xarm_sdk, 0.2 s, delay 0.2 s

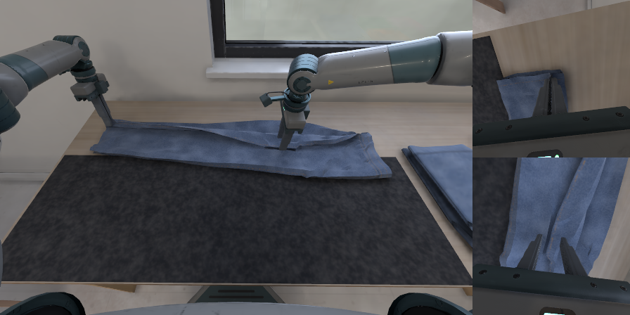R 597 -158 57, 10 0 -99, 99 0 10, 41. L 718 502 36, -17 0 -99, 99 0 -17, 3. Base. Head 0 52. Camera 132 1 557, 62 0 -79, 0 -100 0
right.set_servo_cartesian([597.4, -158.0, 57.5, 174.0, 0.1, 89.8])
right.set_gripper_position(272)
left.set_servo_cartesian([717.8, 502.0, 36.4, -170.2, 0.1, 90.1])
left.set_gripper_position(21)
base.move(0.0, 0.0, 0.0)
head.move(0.1, 51.6)

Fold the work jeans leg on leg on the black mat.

right.set_servo_cartesian([605.6, -157.3, 31.6, 174.0, 0.1, 89.8])
right.set_gripper_position(268)
left.set_servo_cartesian([717.8, 501.9, 36.4, -170.1, 0.0, 90.1])
left.set_gripper_position(34)
base.move(0.1, 0.0, 0.0)
